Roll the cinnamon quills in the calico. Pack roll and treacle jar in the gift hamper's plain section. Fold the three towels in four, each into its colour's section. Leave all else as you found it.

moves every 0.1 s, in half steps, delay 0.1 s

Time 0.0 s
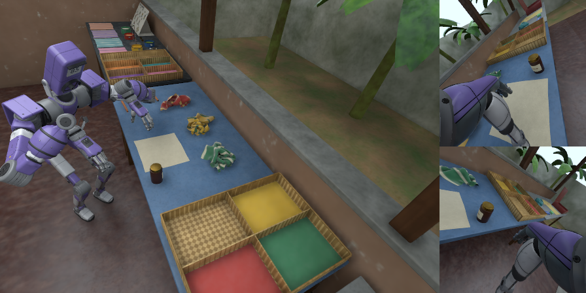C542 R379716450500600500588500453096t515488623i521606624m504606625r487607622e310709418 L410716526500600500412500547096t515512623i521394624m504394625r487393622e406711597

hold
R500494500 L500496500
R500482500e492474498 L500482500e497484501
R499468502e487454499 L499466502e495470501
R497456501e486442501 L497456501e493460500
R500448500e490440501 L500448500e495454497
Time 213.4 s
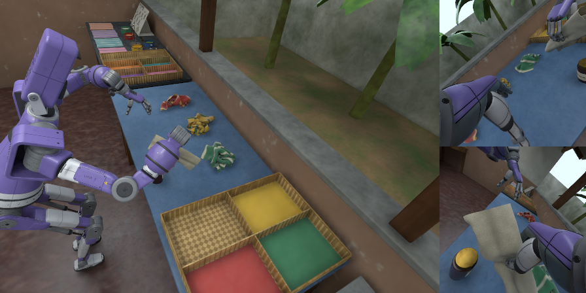C542 R462707469497600509472491595008t516536624i521557625m503562626r487559621e428694397 L407700531500600500402500480096t515511623i521395624m504395626r488394622e325673571

B500499500
B500498500
B500496500
B500494500
B500493500
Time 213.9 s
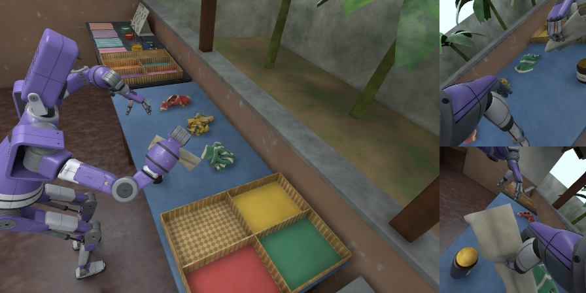C542 R463707468498600509472491596008t516536624i521557625m503562626r487559621e429694395 L408700530500600500402500480096t515511623i521395624m504395626r488394622e325673569

B500492500
B500491500
B500490500
B500490500
B500490500
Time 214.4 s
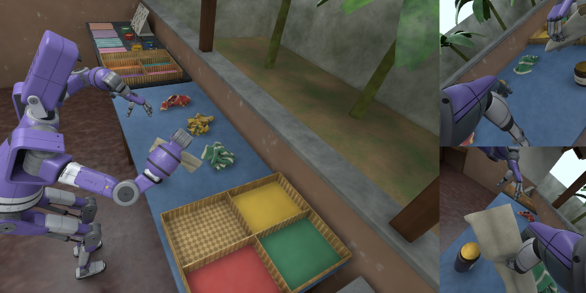C542 R465707463498600509472491595008t516536624i521557625m503562626r487559621e431694391 L410700526500600500402500480096t515511623i521395624m504395626r488394622e328673565

B500489500
B500489500
B500490500
B500491500
B500492500
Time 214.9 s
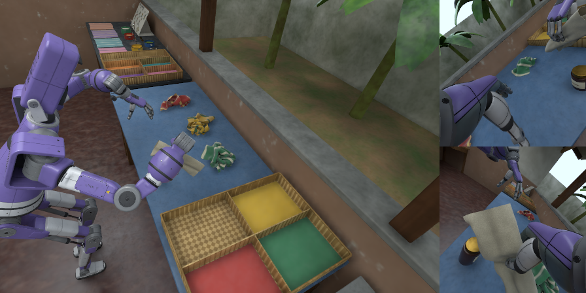C542 R468707459497600509472491595008t516536624i521557625m503562626r487559621e433694387 L412700521500600500402500480096t515511623i521395624m504395626r488394622e330673561

B499492499
B499493499
B500495500
B500496501
hold
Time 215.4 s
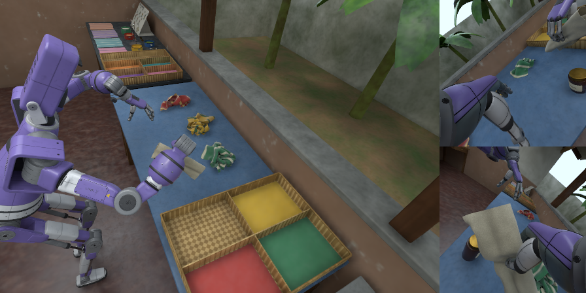C542 R469707456498600509472491596008t516536624i521557625m503562626r487559621e435694383 L414700518500600500402500480096t515511623i521395624m504395626r488394622e331673557

hold
B500497499
B500492499
B500487500
B500482500
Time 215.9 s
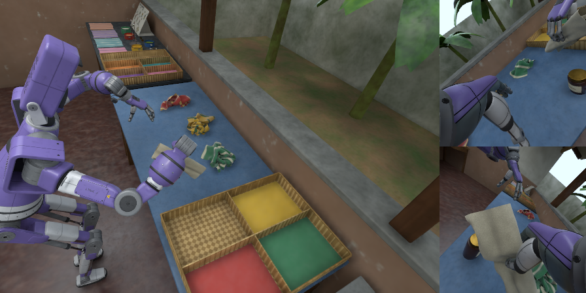C542 R470707453498600509472491596008t516536624i521557625m503562626r487559621e436694380 L415700515500600500402500480096t515511623i521395624m504395626r488394622e333673554

B500478500
B500474500
B500470500
B500468499
B500465499
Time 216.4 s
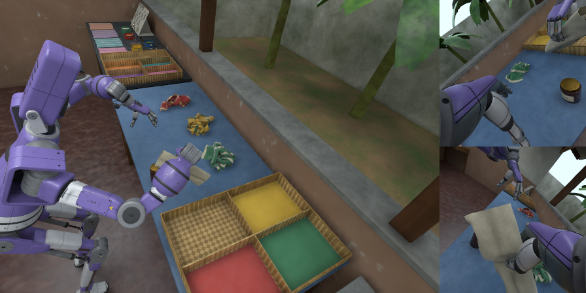C542 R476707442498600509472491596008t516536624i521557625m503562626r487559621e441694371 L421700504500600500402500480096t515511623i521395624m504395626r488394622e338673545

B500463500
B500463500
B500462500
B500462499
B500463499
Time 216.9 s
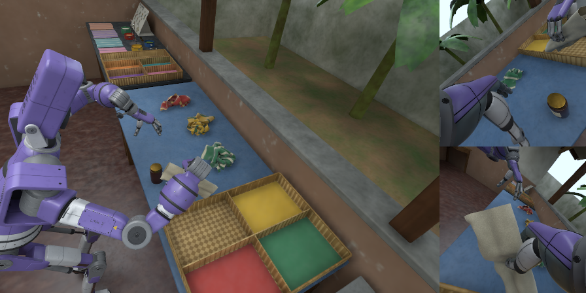C542 R485707424498600509472491596008t516536624i521557625m503562626r487559621e450694353 L430700486500600500402500480096t515511623i521395624m504395626r488394622e347673527

B500466499
B500469500
B500471500
B499475500
B499479500
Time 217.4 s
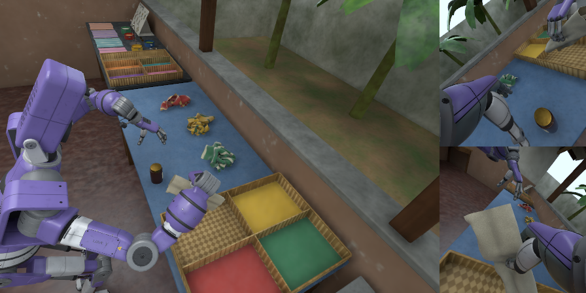C542 R493707408498600509472491596008t516536624i521557625m503562626r487559621e458694337 L438700471500600500402500480096t515511623i521395624m504395626r488394622e355673511

B500484500
B500489500
B500493500
hold
hold
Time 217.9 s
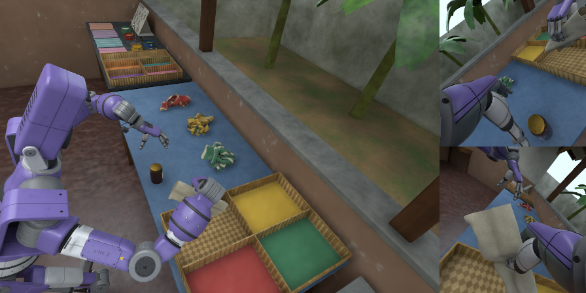C542 R496707402497600509472491596008t516536624i521557625m503562626r487559621e461694330 L441700464500600500402500480096t515511623i521395624m504395626r488394622e359673504

hold
hold
hold
hold
hold
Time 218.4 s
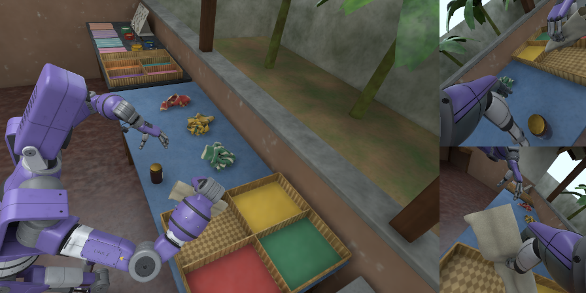C542 R496707402498600509472491596008t516536624i521557625m503562626r487559621e461694330 L441700464500600500402500480096t515511623i521395624m504395626r488394622e359673504

hold
hold
hold
R500504500502498497500
R502508501502496492500
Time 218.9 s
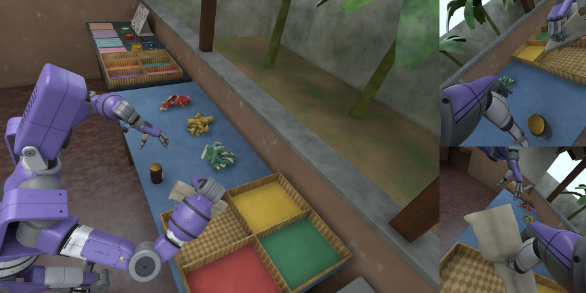C542 R496707402498600509472491595008t516536624i521557625m503562626r487559621e461695330 L441700465500600500402500480096t515511623i521395624m504395626r488394622e359673504

R503512502504492486500
R505518503507488481500
R507524504508486479500
R508526502509486477500
R508526502509488480500
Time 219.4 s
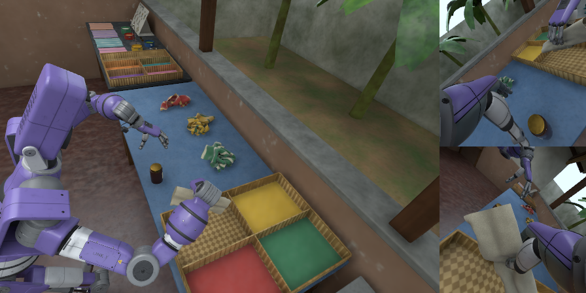C542 R498712403514598516460491591008t516536624i521557625m503562626r487559621e459698327 L441700465500600500402500480096t515511623i521395624m504395626r488394622e359673504

R506526501508490482500
R503528502506492485500
R503530502505494487500
R503532502506494490500
R503536499505494491500
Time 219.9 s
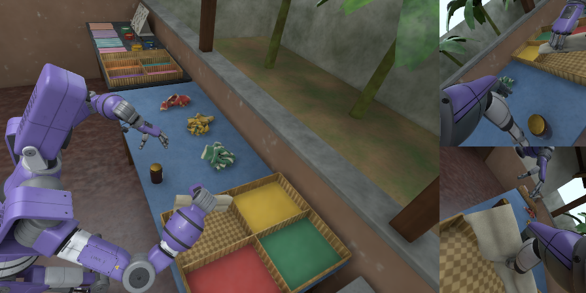C542 R499719404525594522453491588008t516536624i521557625m503562626r487559621e457703325 L441700465500600500402500480096t515511623i521395624m504395626r488394622e359673504

R503538499505496491500
R503536499505496491500
R502534501505496491500
R502528501504498493500
R500520500502498497500
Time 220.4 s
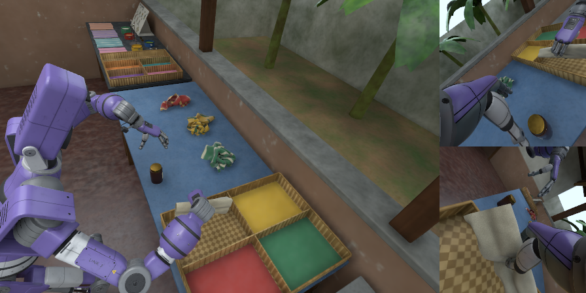C542 R500729404531591528449491585008t516536624i521557625m503562626r487559621e453709322 L441700464500600500402500480096t515511623i521395624m504395626r488394622e359673504

R500512500501498498500
R500506500
hold
hold
hold
